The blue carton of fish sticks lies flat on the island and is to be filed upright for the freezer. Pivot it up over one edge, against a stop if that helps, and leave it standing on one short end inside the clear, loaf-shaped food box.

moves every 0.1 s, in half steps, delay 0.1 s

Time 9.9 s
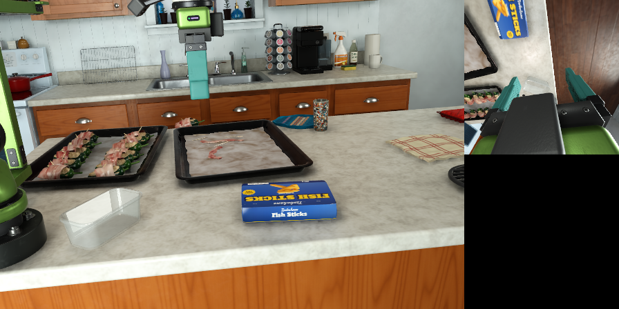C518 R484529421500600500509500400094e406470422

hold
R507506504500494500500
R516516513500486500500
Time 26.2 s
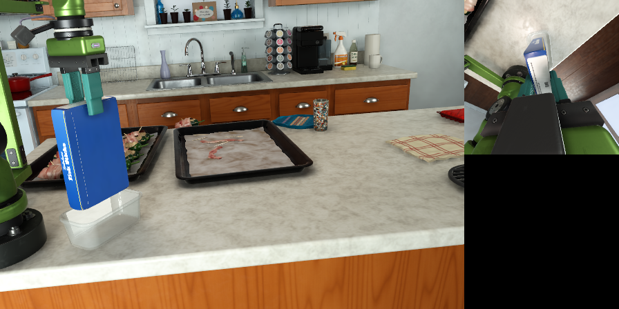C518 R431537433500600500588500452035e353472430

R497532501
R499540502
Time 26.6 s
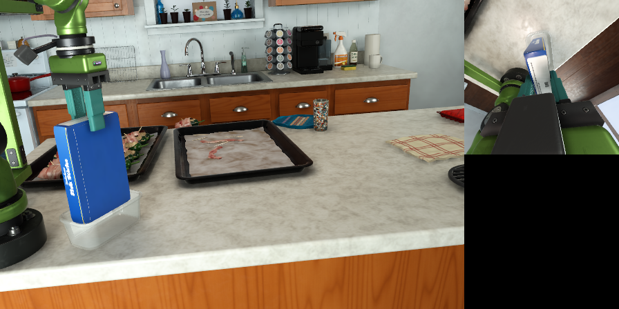C518 R430546433500600500587500451035e354472430

R500536500
R500530500
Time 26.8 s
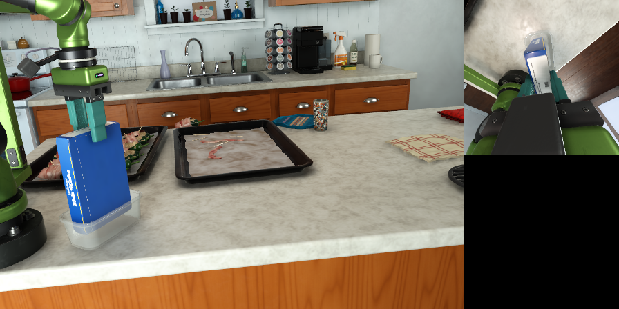C518 R430550433500600500587500451035e355471430

R500522500
R500512500
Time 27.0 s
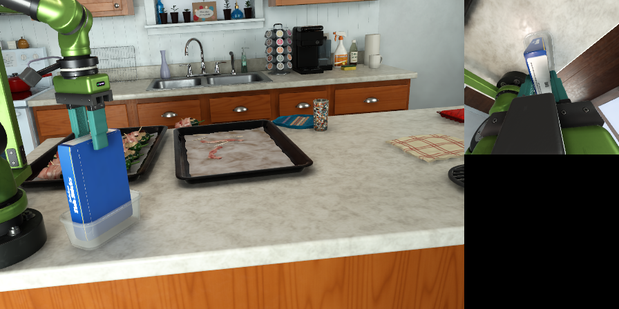C518 R430554433500600500587500451035e357471430

R500504500
hold
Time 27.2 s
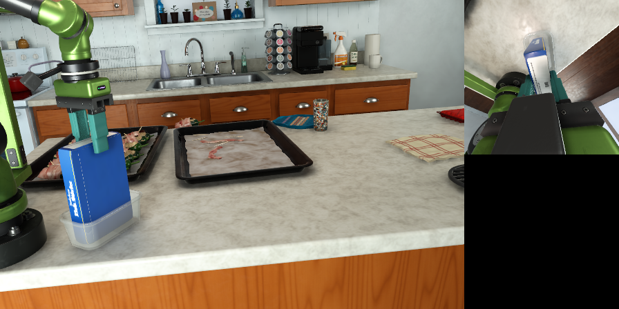C518 R430555433500600500587500451035e357470429

hold
R500502500500500500530
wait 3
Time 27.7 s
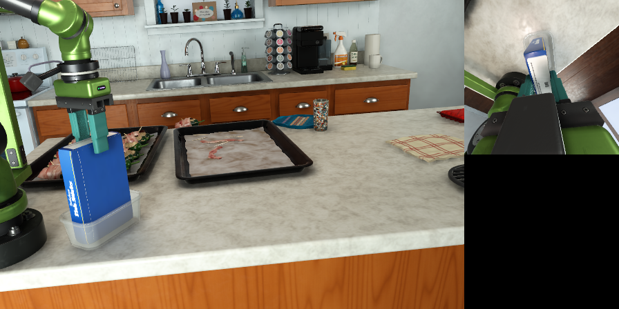C518 R430555433500600500587500451035e357470429

hold
hold
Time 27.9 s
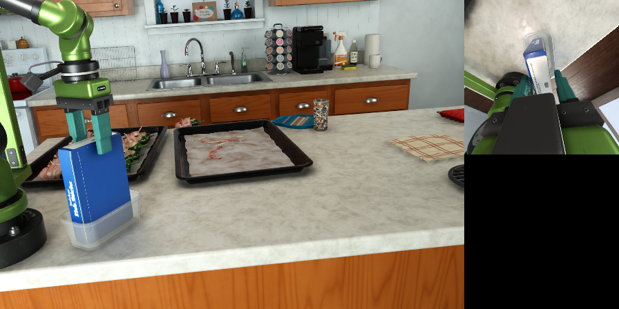C518 R430555433500600500587500451059e358470429

hold
hold
R500490500e495504508
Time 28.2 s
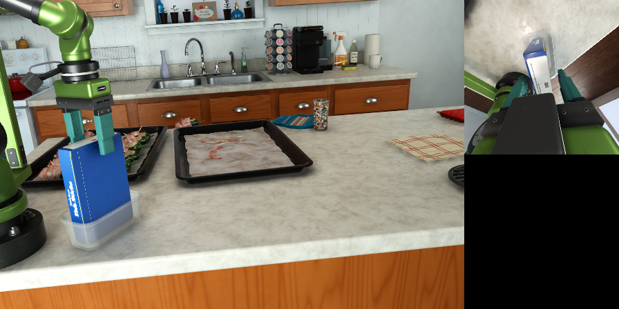C518 R430555433500600500587500451065e358470429

R500472500
R500454500500500500529
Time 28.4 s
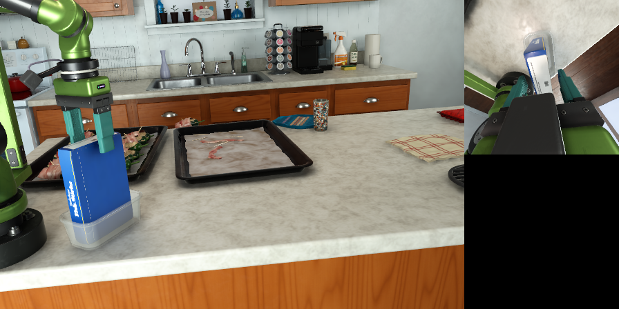C518 R430553433500600500587500451065e357470430

R500442500
R500430500
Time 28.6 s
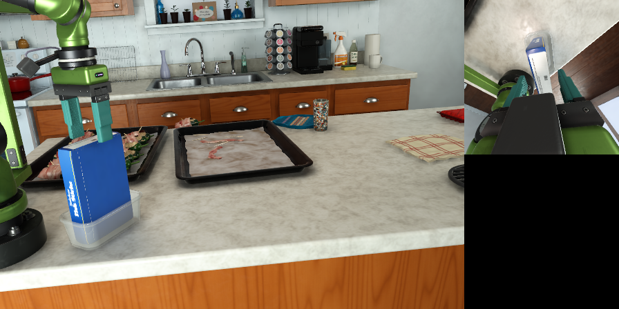C518 R430548433500600500587500451065e355471431

R500422500
R499426502
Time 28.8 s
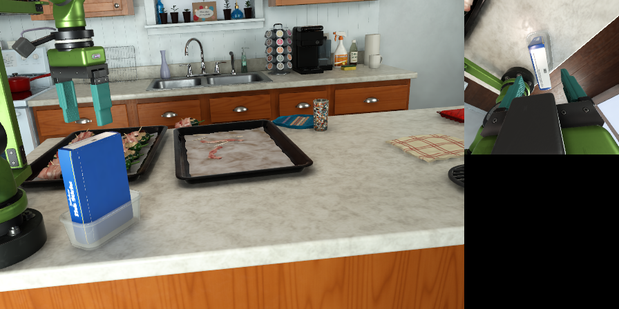C518 R430539433500600500587500451083e353472430

R500440500
R500460500
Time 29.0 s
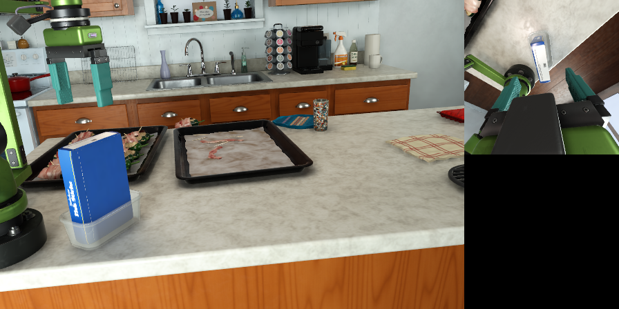C518 R430531433500600500587500451094e352472430

R500484500
hold
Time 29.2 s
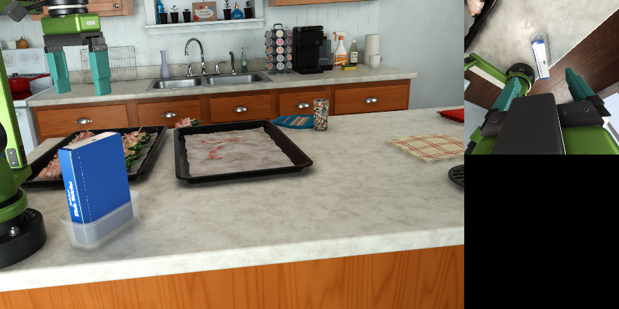C518 R430528433500600500587500451094e352472429

hold
R500500500
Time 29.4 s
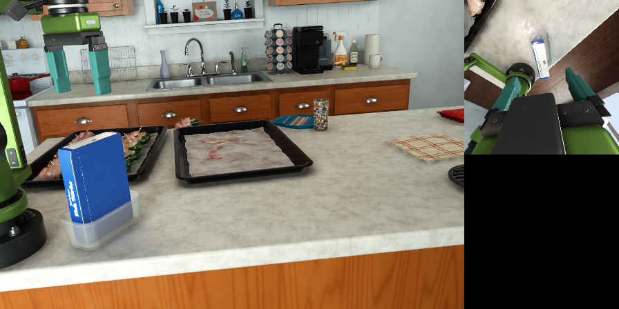C518 R430528433500600500587500451094e352472429

hold
hold
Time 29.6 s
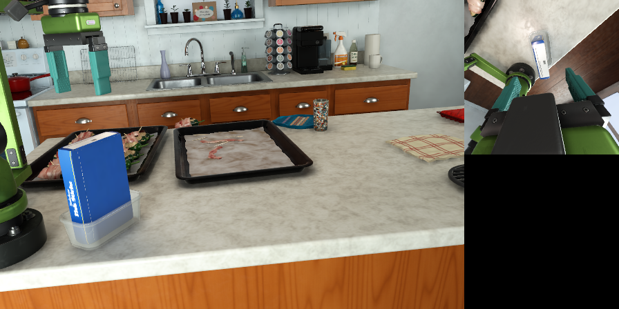C518 R430528433500600500587500451094e353472429

hold
hold
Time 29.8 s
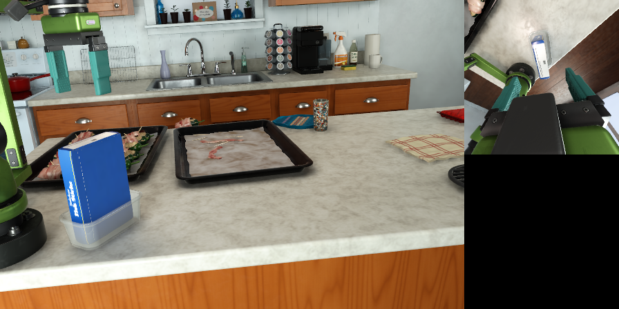C518 R430528433500600500587500451094e353472429

hold
